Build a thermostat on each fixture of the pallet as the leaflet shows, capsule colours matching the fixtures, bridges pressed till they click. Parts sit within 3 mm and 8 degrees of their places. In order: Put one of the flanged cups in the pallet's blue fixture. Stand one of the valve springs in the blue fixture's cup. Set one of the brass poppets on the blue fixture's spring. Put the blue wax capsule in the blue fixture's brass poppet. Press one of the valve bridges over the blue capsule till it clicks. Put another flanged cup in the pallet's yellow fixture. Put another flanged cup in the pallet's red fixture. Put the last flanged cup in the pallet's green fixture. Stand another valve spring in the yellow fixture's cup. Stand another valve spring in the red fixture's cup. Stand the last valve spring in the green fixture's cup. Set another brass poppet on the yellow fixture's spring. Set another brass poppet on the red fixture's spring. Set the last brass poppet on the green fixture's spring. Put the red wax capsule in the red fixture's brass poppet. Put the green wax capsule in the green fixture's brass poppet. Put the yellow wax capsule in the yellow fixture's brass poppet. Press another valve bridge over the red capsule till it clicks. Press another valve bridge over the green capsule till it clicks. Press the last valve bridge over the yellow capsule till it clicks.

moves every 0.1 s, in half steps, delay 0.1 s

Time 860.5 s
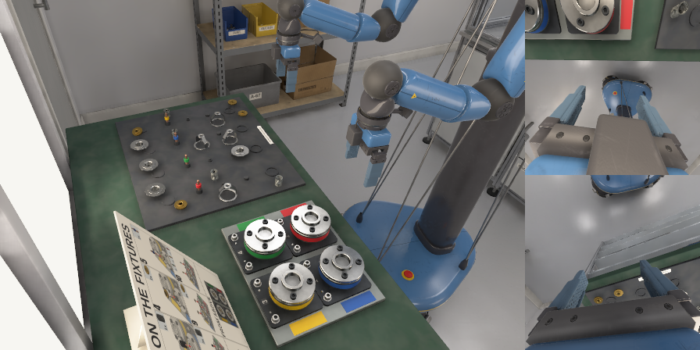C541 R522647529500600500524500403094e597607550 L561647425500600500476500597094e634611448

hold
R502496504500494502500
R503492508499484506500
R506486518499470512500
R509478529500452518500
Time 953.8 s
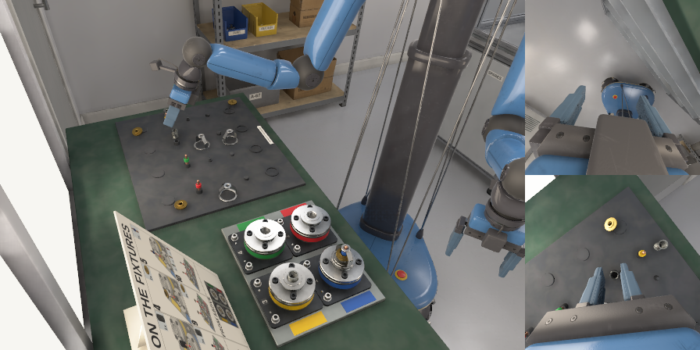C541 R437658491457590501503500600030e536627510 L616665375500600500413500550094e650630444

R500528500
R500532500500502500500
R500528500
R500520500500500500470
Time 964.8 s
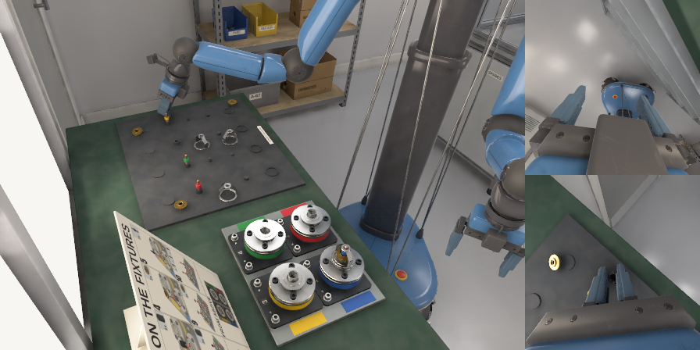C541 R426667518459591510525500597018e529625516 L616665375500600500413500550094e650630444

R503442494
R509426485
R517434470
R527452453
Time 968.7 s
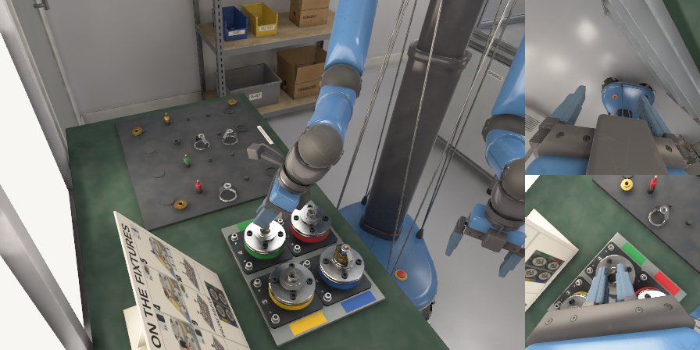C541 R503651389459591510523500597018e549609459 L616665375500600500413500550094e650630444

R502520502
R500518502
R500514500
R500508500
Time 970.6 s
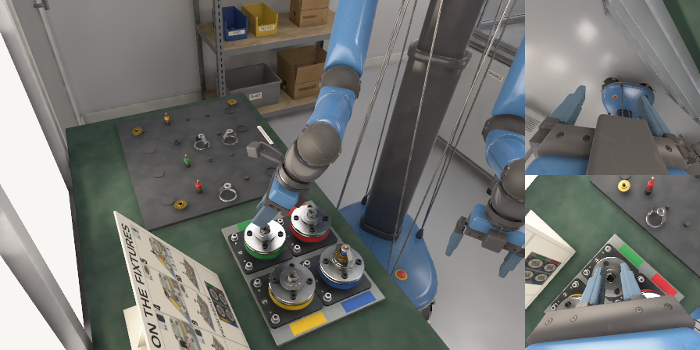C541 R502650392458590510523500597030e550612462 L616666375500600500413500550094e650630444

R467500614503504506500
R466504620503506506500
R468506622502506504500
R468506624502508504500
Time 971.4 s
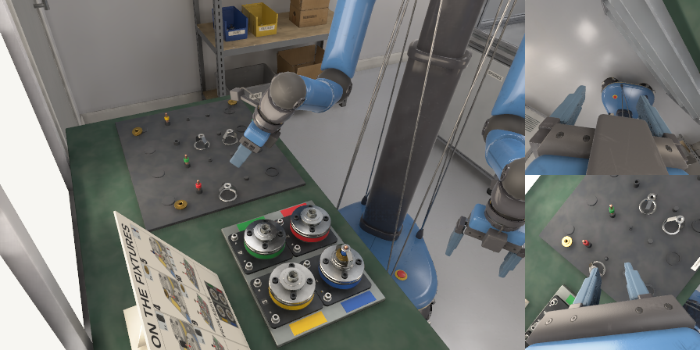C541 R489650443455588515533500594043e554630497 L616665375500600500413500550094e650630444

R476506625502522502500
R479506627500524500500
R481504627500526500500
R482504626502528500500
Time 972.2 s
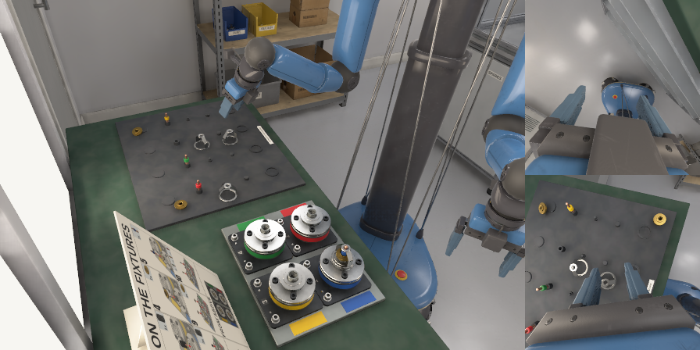C541 R480651499464588530565500576043e564633516 L616665375500600500413500550094e650630444

R497506627498536498500
R497504627498536498500
R497508613498532498500
R499516591500526498500
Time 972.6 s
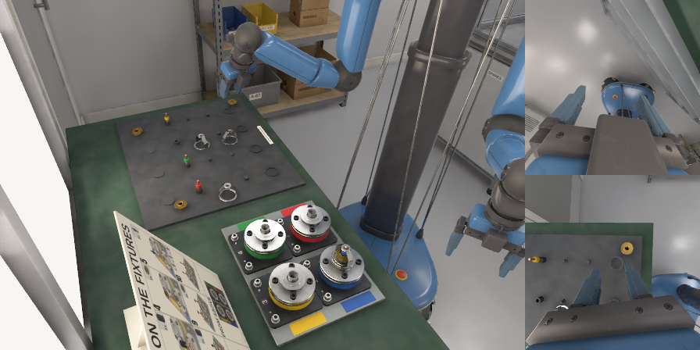C541 R479653527475590535583501556043e565633518 L616665375500600500413500550094e650630444

R498520560500516498500
R499520528500508500500
R499516510
R500508502
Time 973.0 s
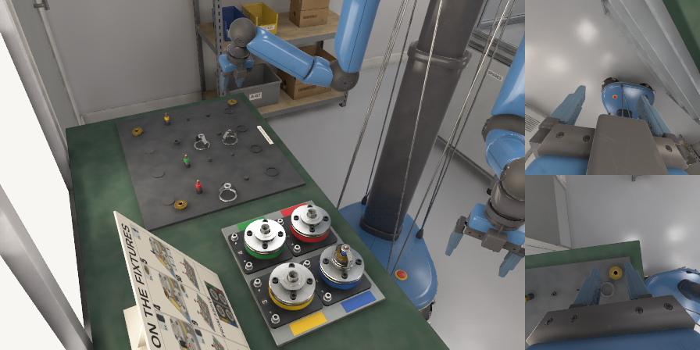C541 R478657541481591537589501545043e564633518 L616665375500600500413500550094e650630444

R500504500
hold
hold
hold
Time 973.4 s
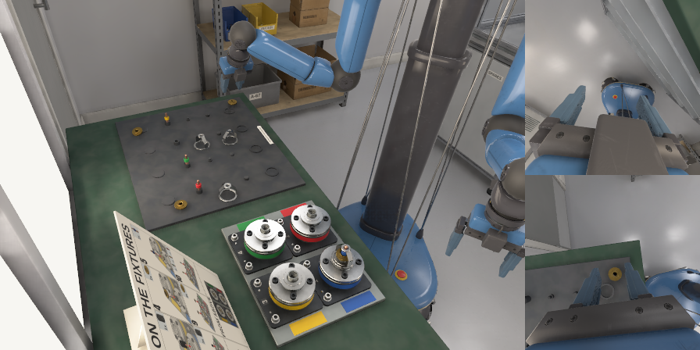C541 R479658541481591538590501544043e565633518 L616665375500600500413500550094e650630444

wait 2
R500506502
R500514502
R500524502
R498532500
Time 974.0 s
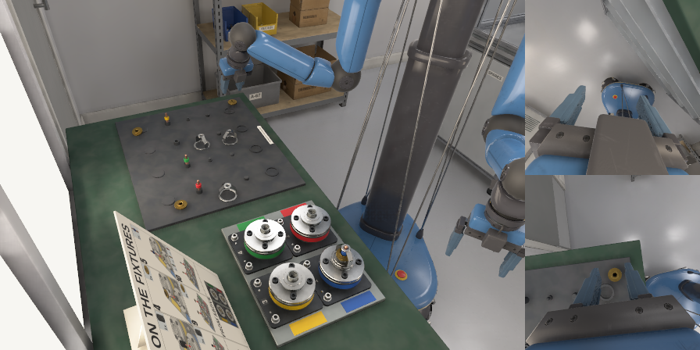C541 R479660541481591538590500544043e565633518 L616665375500600500413500550094e650630444

R500536500
R502534500
R500526500
R500516500500500500460
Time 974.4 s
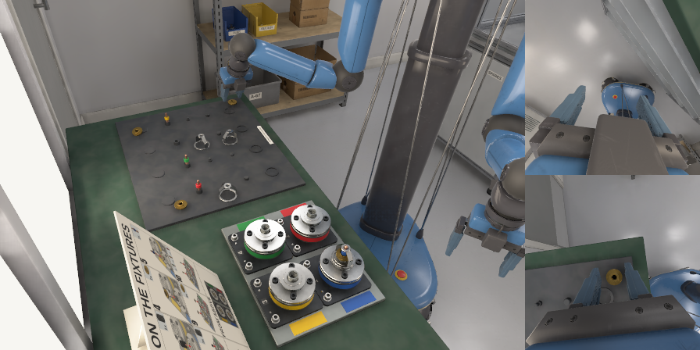C541 R478667541481591538590500544043e567633518 L616665375500600500413500550094e650630444

R500508500500500500460
R500502500500500500460
hold
R500498500500500500467
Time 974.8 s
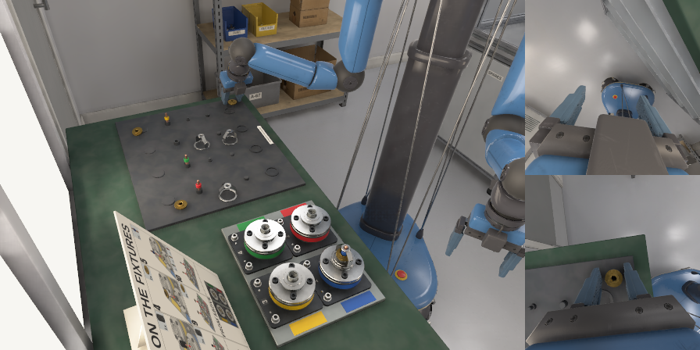C541 R478670541481591538590500544033e568633518 L616665375500600500413500550094e650630444

hold
R500496500
R500484498
R499470494500498500500
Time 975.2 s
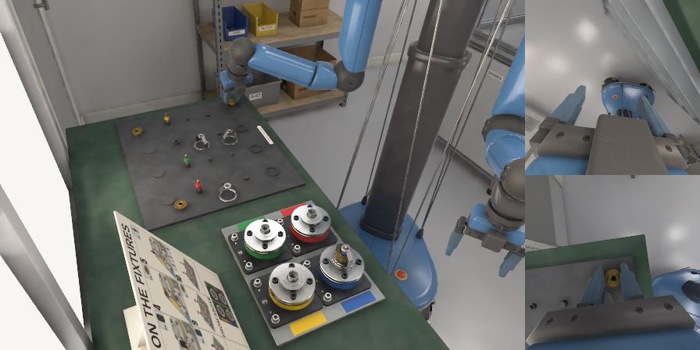C541 R478669541481591538590500544029e568633518 L616665375500600500413500550094e650630444

R502454476502492500500
R505444449502484500500
R508454415502474502500
R511470390502468502500
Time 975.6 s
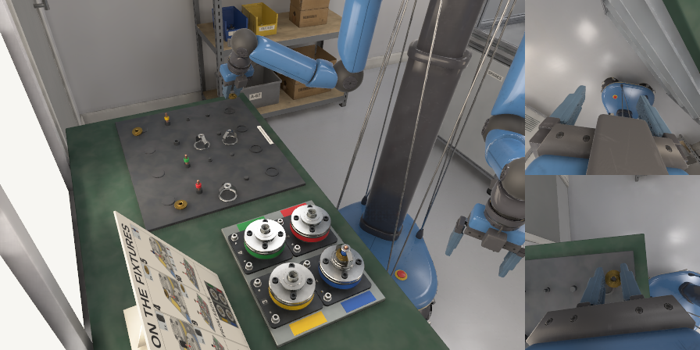C541 R479660535478590537586500550029e567633518 L616665375500600500413500550094e650630444

R512482378502464502500
R512490374502462502500
R514494374500462502500
R514496374500462502500
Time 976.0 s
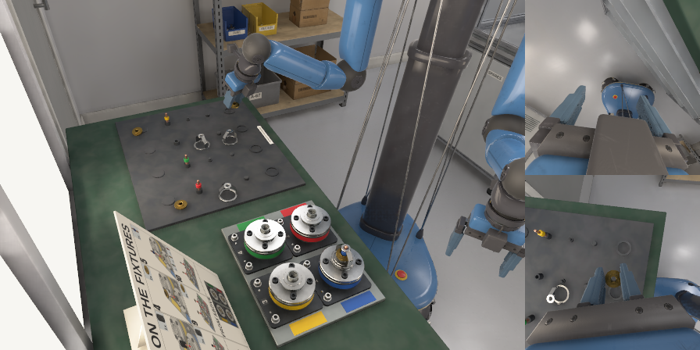C541 R481655509467589533570500571029e569633519 L616665375500600500413500550094e650630444

R516496374500462500500
R518494374500464500500
R518494374500466502500
R519494373498466502500
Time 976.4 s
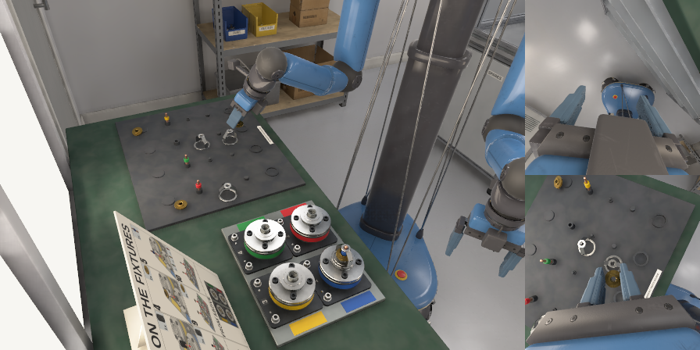C541 R485653481458588523547499588029e565633516 L616665375500600500413500550094e650630444

R522496375498468500500
R524496375500470498500
R526494375500470498500
R528494375498470500500
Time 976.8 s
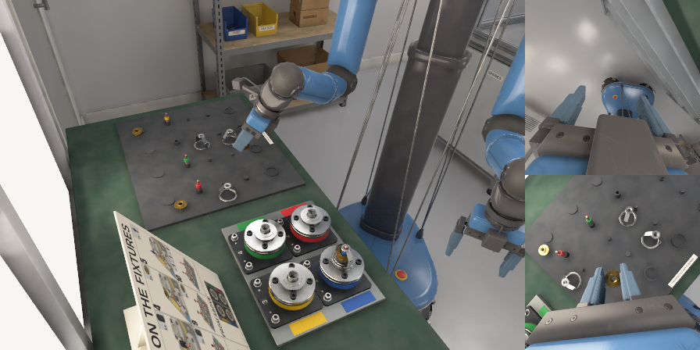C541 R490652453453587513525499597029e559632507 L616665375500600500413500550094e650630444

R530494374498472500500
R530492376498474498500
R532492376498476496500
R532494376500476498500
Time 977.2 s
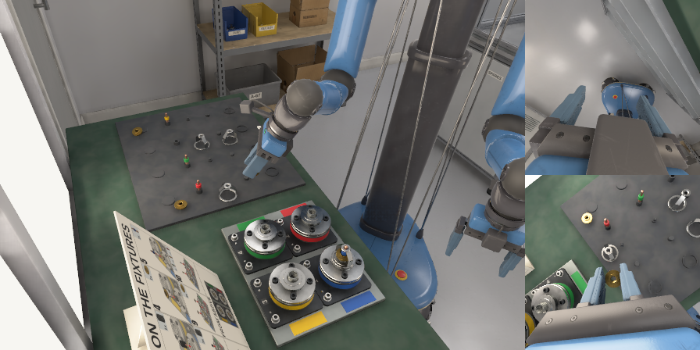C541 R497650426451587502504500600029e555629492 L616665375500600500413500550094e650630444

R532494376500476498500
R534492376500478496500
R536492376500480496500
R536492378498482496500
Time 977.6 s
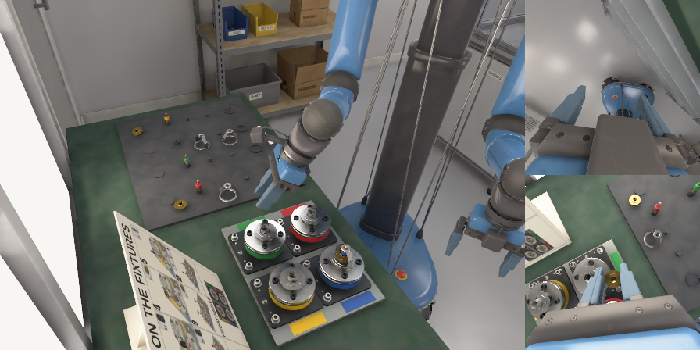C541 R504649398453588495487499599029e554621475 L616665375500600500413500550094e650630444

R536492378497482494500
R534494382499482494500
R530498397500484496500
R526502417500488496500
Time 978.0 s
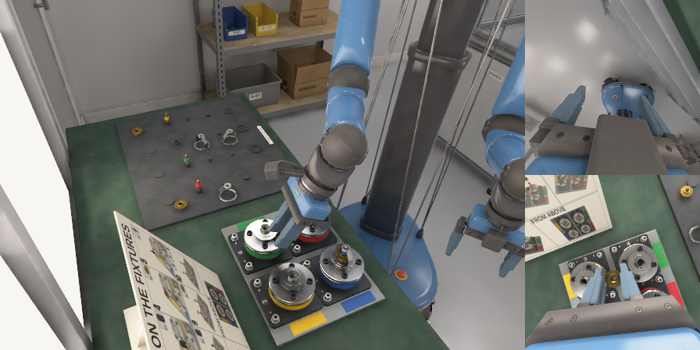C541 R512648372457590489474499596029e553607455 L616665375500600500413500550094e650630444

R517506446
R507508473498496498500
R503508492
R500504498
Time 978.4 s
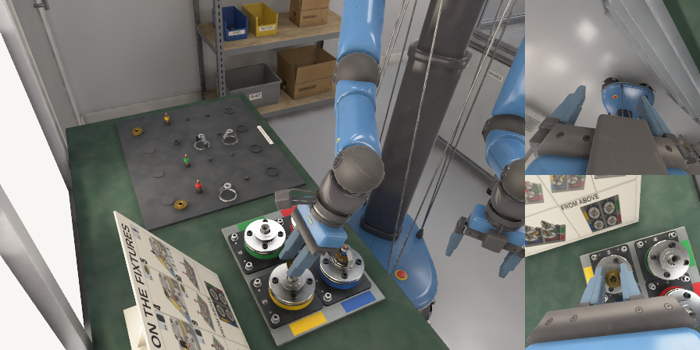C541 R516649359460591487468499595029e554596445 L616666375500600500413500550094e650630444

hold
hold
hold
hold
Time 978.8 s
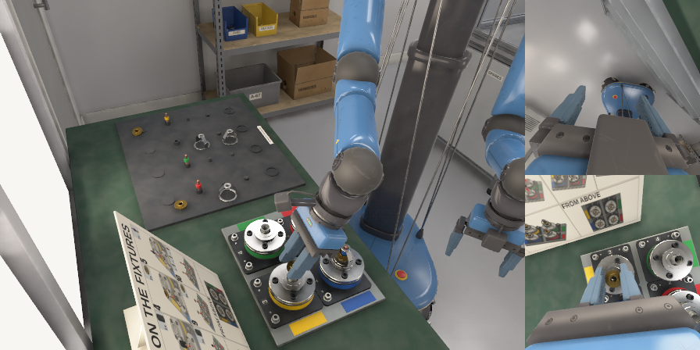C541 R516650358460591486468500595029e554596445 L616665375500600500413500550094e650630444

hold
R498504500
R498510500
R498514500
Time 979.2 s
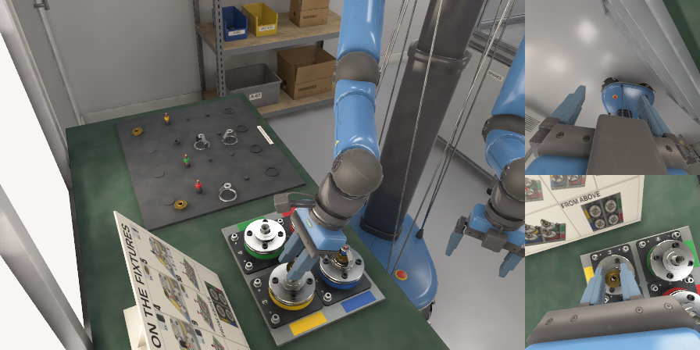C541 R516650358460591486468500595029e554595445 L616665375500600500413500550094e650630444

R500516500
R500516500
R500512500
R500506500
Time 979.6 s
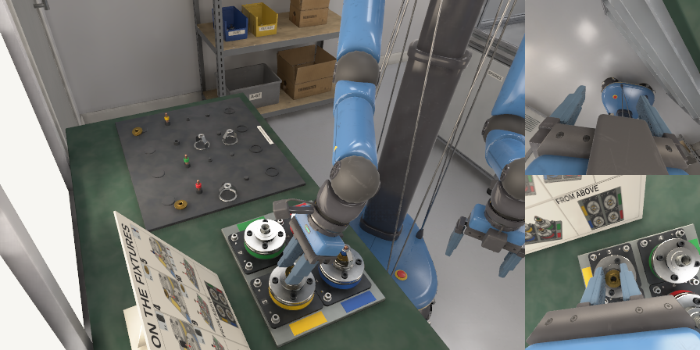C541 R516654358460591486468500595029e553595445 L616665375500600500413500550094e650630444

hold
hold
R500502502500500500513
hold
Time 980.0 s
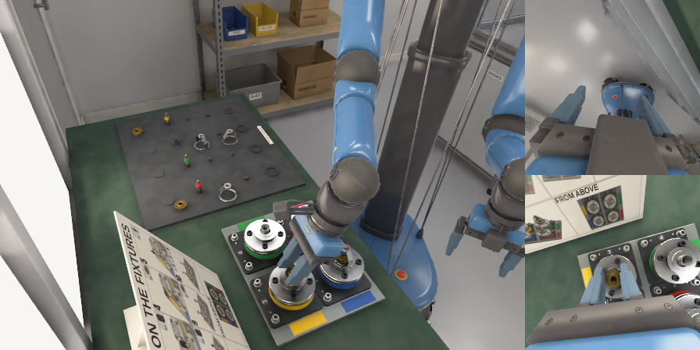C541 R516654358460590486468500595029e553595445 L616665375500600500413500550094e650630444

hold
hold
hold
hold
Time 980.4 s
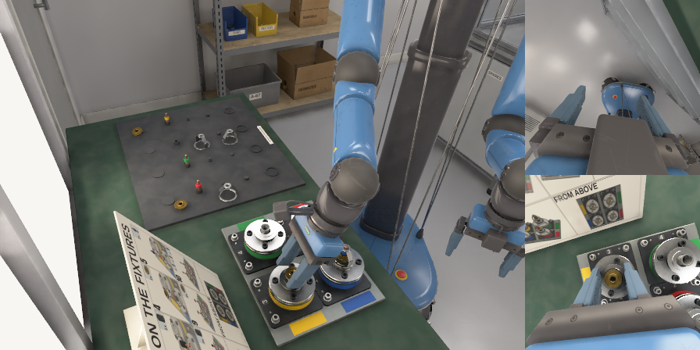C541 R516655358460591486468500595042e553595445 L616665375500600500413500550094e650630444

R500492500
R500480502
R489472515498506498500
R471472535491516495500
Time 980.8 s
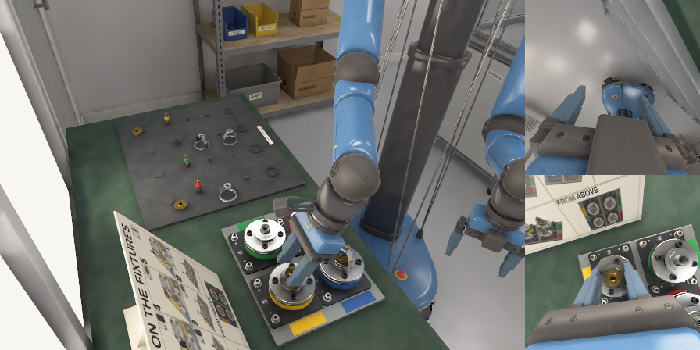C541 R516652359460591486468500595042e553596445 L616665375500600500413500550094e650630444

R452480559487528491500
R434490583483538490500
R425498594481544488500
R421502598483546488500
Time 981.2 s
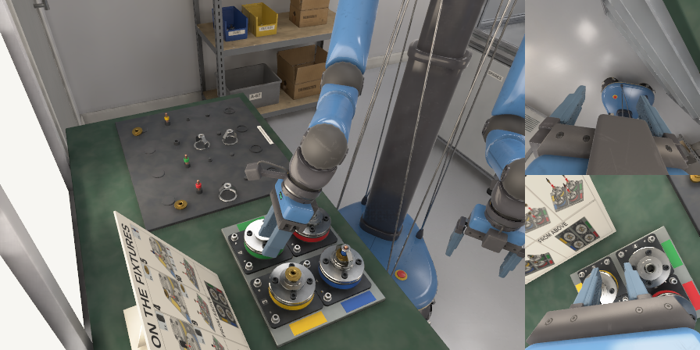C541 R504648374463592485492513599042e549606456 L616665375500600500413500550094e650630444

R421502598483546488500
R423502598483546488500
R423502598482546486500
R423504598484546485500
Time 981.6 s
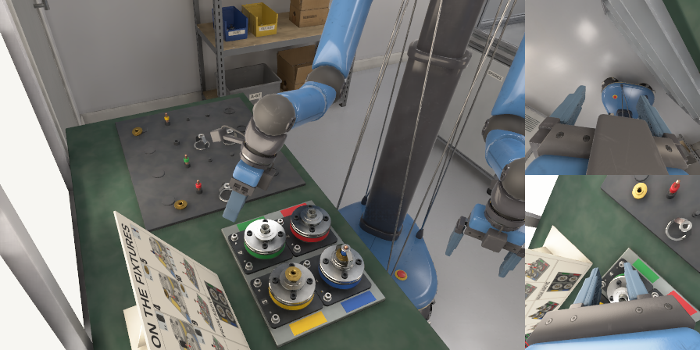C541 R486649395467593484528526592042e543616471 L616665375500600500413500550094e650630444

R421504598485546487500
R421504598487546487500
R423504596487548487500
R425506596487548487500
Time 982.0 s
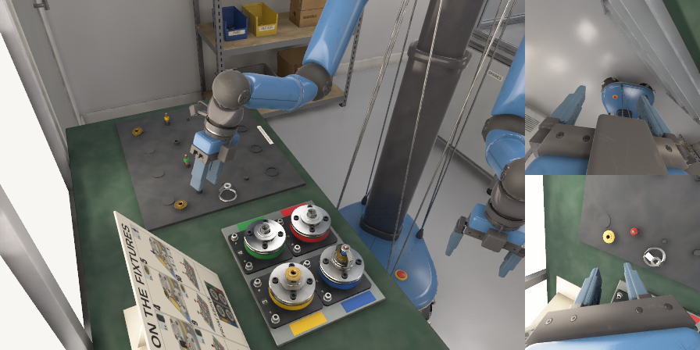C541 R468649417472595484562531572042e536620482 L616665375500600500413500550094e650630444

R425506598489546487500
R423504596489546487500
R423504596489548487500
R423506598489548487500
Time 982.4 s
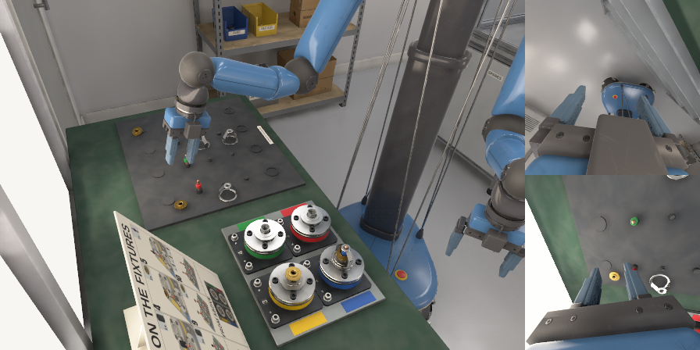C541 R451651439476596484586529542042e529620490 L616665375500600500413500550094e650630444

R423506598491548489500
R423504596491548489500
R423504596491548487500
R423504598493548489500
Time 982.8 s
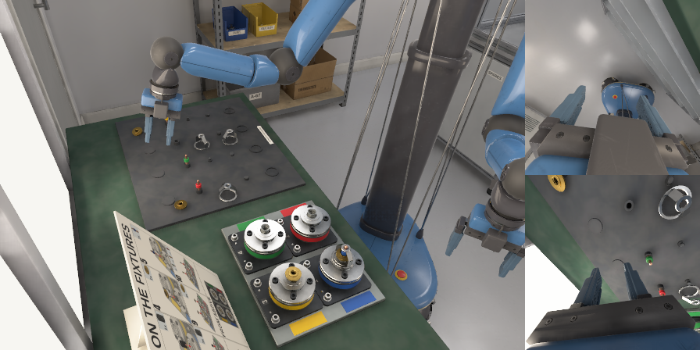C541 R434652461480597485598521504042e519617497 L616665375500600500413500550094e650630444

R423504598493548489500
R425506596493548489500
R432508585495544490500
R445512572497536492500
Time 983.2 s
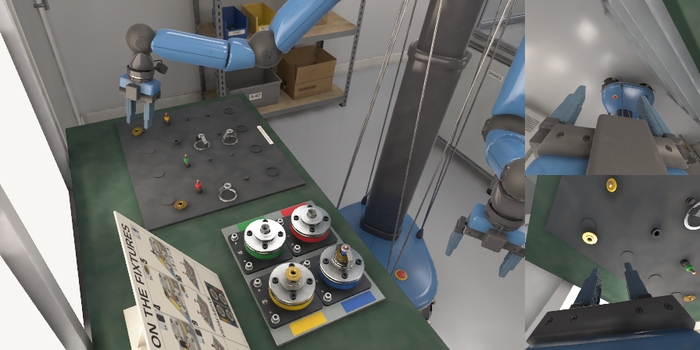C541 R417654482484598486594511467042e506608505 L616665375500600500413500550094e650630444

R463514550498524496500
R480514524500512498500
R493512507500504500500
R498506502
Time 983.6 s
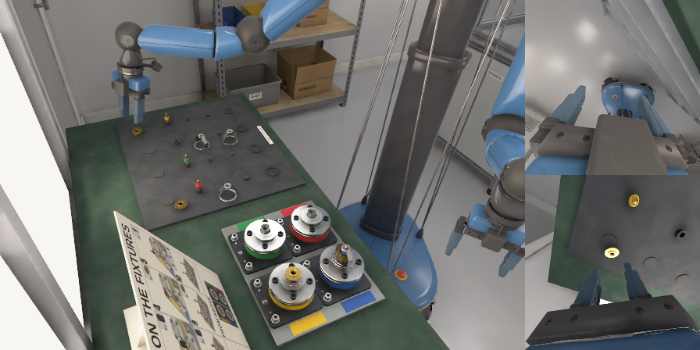C541 R409657491485598487588507453042e497601509 L616665375500600500413500550094e650630444

R500502500
hold
hold
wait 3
R502506502
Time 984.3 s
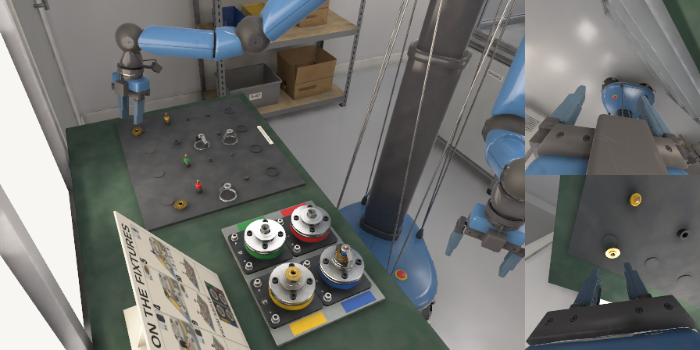C541 R409658491485598487588507453042e497600509 L616665375500600500413500550094e650630444

R502514502502500498500
R502526502
R500532500
R500538500
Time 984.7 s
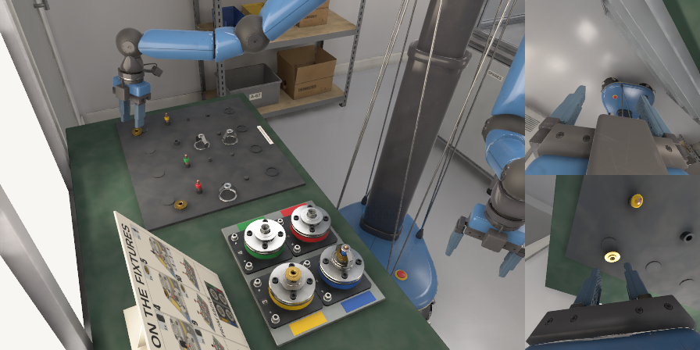C541 R409662492486598488588507453042e497600509 L616665375500600500413500550094e650630444

R500534500
R502526500
R502516500500500500460
R500508500500500500460
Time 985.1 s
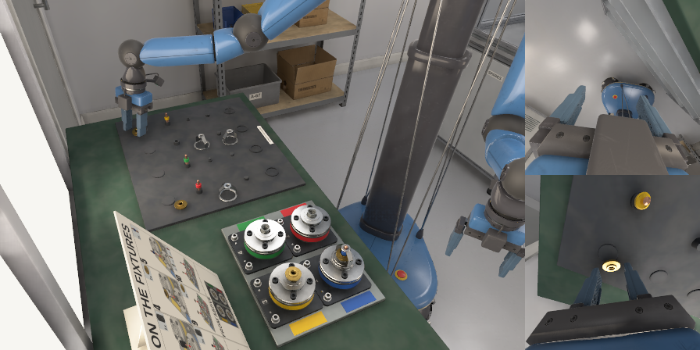C541 R409669492486598487588507453042e496599509 L616665375500600500413500550094e650630444

R500502500500500500460
hold
R500500500500500500470
hold
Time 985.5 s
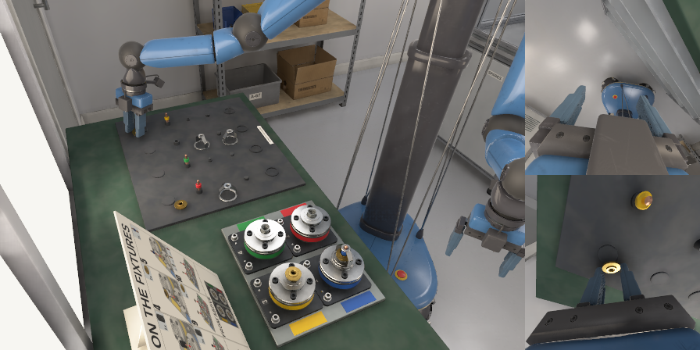C541 R409670491486598487588506453029e496599509 L616665375500600500413500550094e650630444

R500496500
R500484500
R504470498
R519454486498500502500
R539446470
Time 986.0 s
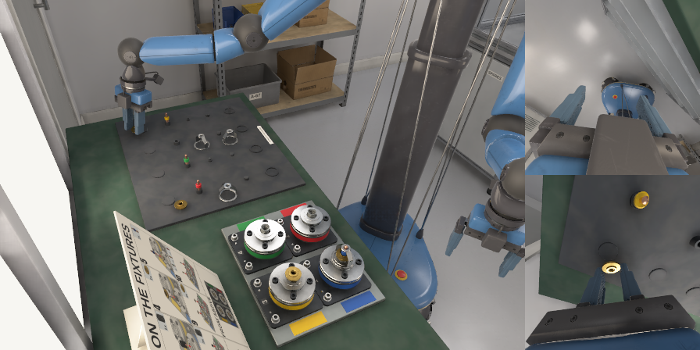C541 R409666491486598487588507453029e497600509 L616665375500600500413500550094e650630444

R565452451496500502500
R586466435494500503500
R597480424494500503500
R599488422494500501500
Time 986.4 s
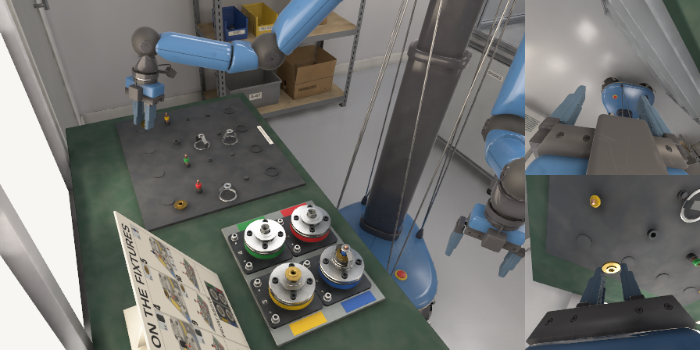C541 R423656481483597485588508452029e510612506 L616665375500600500413500550094e650630444

R599492424494500501500
R597494424492500503500
R597494424492500503500
R599492422492498501500
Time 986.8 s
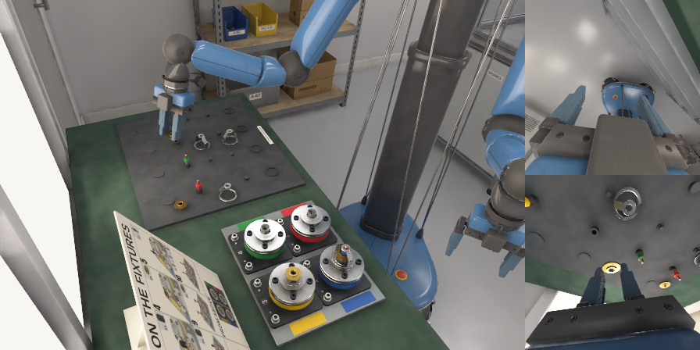C541 R444654464480596480587508452029e527623503 L616665375500600500413500550094e650630444

R599492422492498501500
R599492424492500501500
R599492424492500501500
R599492422492498501500
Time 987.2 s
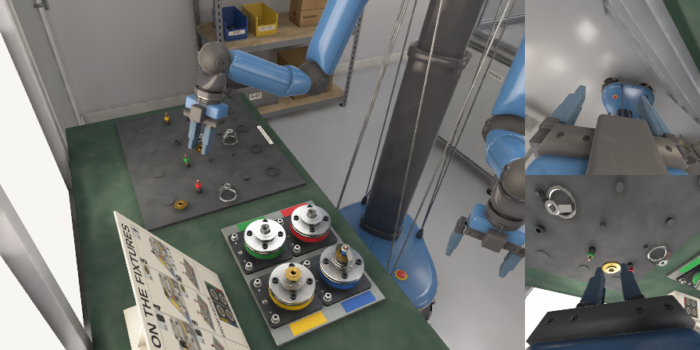C541 R466652448479595475587507452029e541628502 L616665375500600500413500550094e650630444

R597492422492498501500
R597492422492500501500
R599492422492500501500
R599492424492498501500
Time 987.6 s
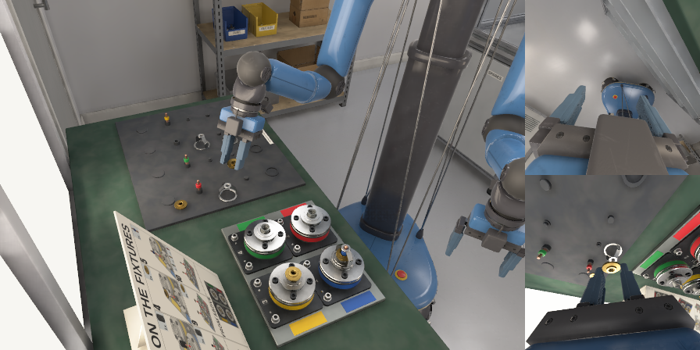C541 R488650430477593470587506452029e551630501 L616665375500600500413500550094e650630444

R597492424490498499500
R597492424490500499500
R597492424492500501500
R593492426492498501500
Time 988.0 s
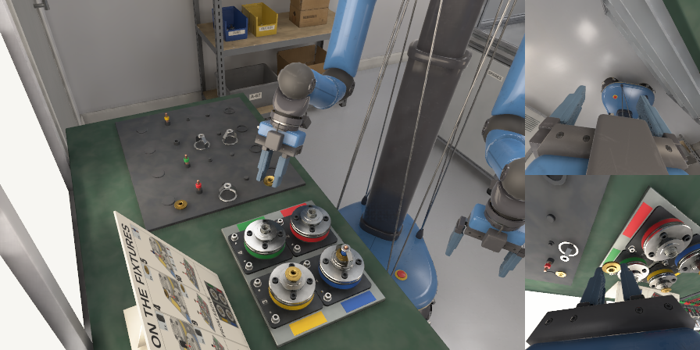C541 R510648414477591464587503451029e557630498 L616665375500600500413500550094e650630444

R580498438492498499500
R563504451
R539508470496498498500
R519508486
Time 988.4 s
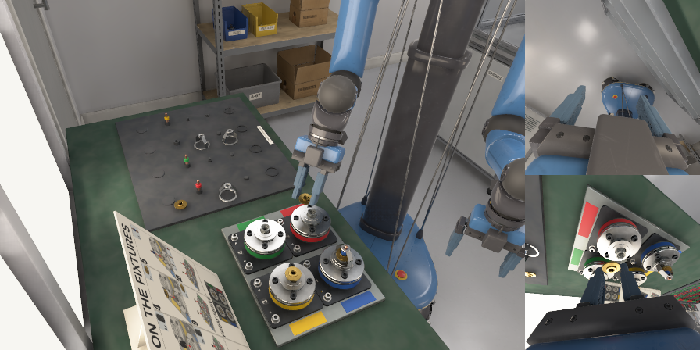C541 R528648400477589460588501452029e560629494 L616665375500600500413500550094e650630444

R508506495
R502502498
hold
hold
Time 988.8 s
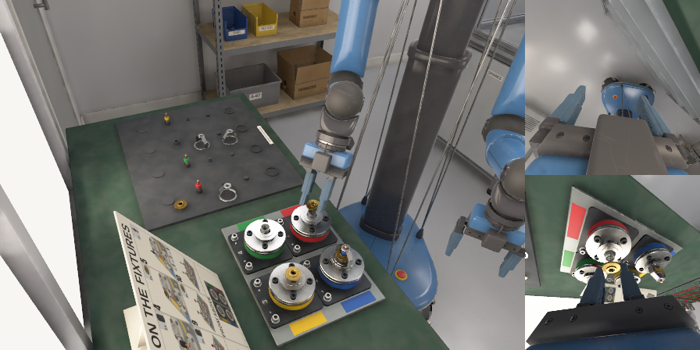C541 R531649398478588459588500452029e561629493 L616665375500600500413500550094e650630444

hold
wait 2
R498506502
R498512502
R500514500
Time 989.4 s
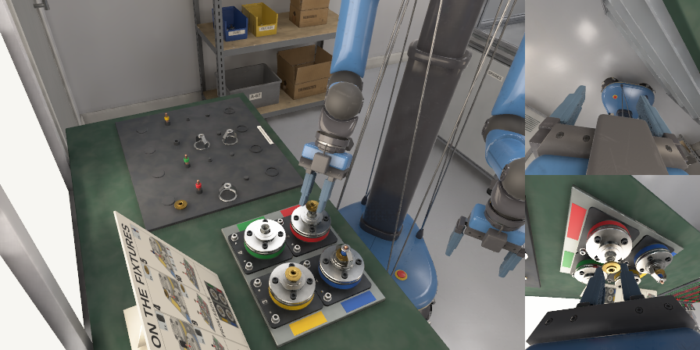C541 R530650398478588459588500452029e561630494 L616665375500600500413500550094e650630444

R500516500
R500516500
R500512500
hold
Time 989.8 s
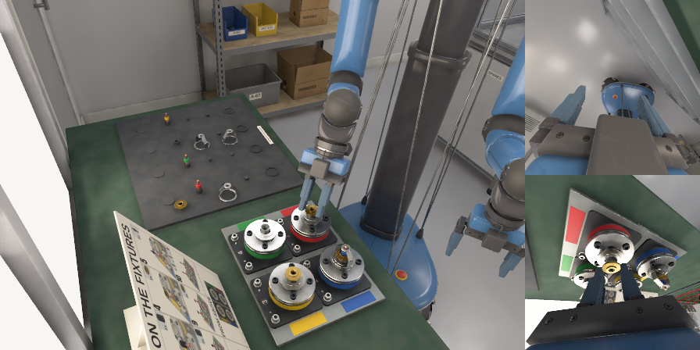C541 R530654398478588459588500452029e561630495 L616665375500600500413500550094e650630444

hold
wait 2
R500502502500500500512
hold
hold
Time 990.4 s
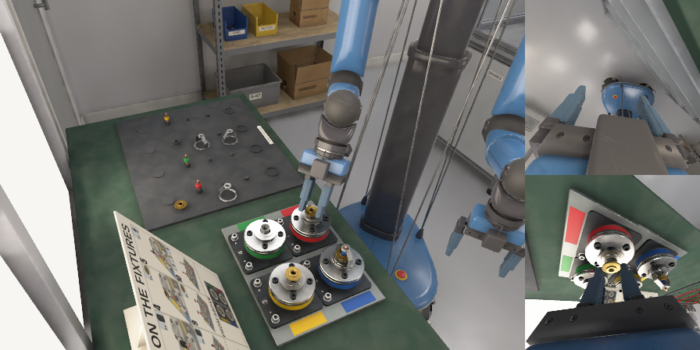C541 R530654398477588458588500452029e561630495 L616665375500600500413500550094e650630444

hold
hold
hold
R500490500
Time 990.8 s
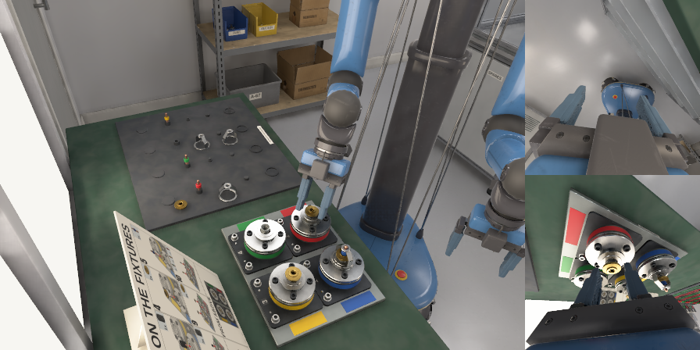C541 R530655398478588459588500452041e561630495 L616665375500600500413500550094e650630444

R500476500
R484468504505488508500
R457466510514468521503
R433472517521450530500
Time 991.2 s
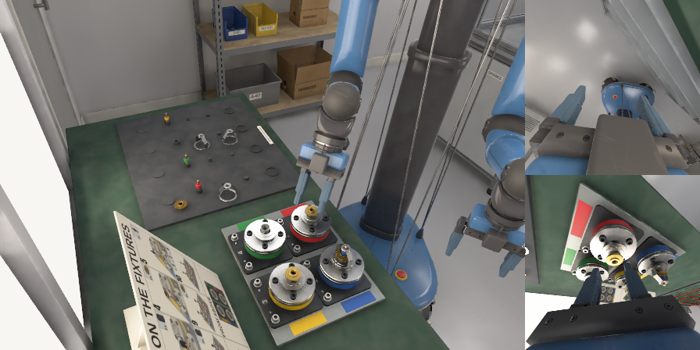C541 R528649399476588460591506459041e560630494 L616665375500600500413500550094e650630444

R418486520525440534500
R410496523530434535500
R410500523532430537500
R410506525534430535500
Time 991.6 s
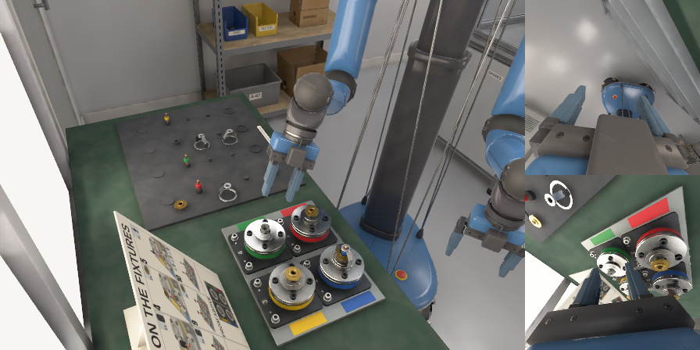C541 R509647403471589465594534509044e555628490 L616665375500600500413500550094e650630444

R410508525533430533500
R410510523535430533500
R410510523537430530500
R410512525539430528500
